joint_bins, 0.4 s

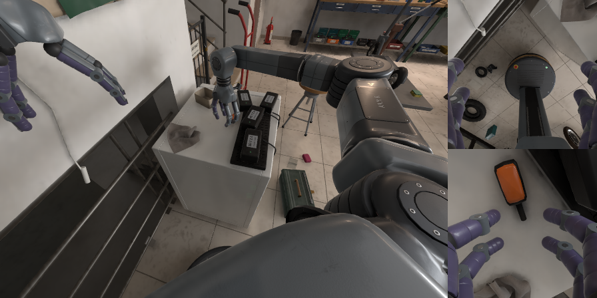R joints 92 55 -99 74 -87 87 11, 666 -340 901, -6 -2 -100, -99 -13 6, 56, tips 22 -38 176, 22 37 176, -22 38 176, -22 -38 176. L joints -26 147 44 96 -41 87 -51, 525 104 1216, 0 0 -100, 0 -100 0, 151, tips 22 88 176, 22 -88 176, -22 -88 176, -22 88 176. Torso joints 604. Head -28 50. Camera 118 -36 1421, 56 -30 -77, -47 -88 0

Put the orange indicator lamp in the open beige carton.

128 124 128 118 128 132 111 94 128 128 128 128 128 128 128 128 128 128 128 128 128 128 128 128 128 128 128 255 128 128 128 128 128 128 128 128 128 128 128 128 128 128 128
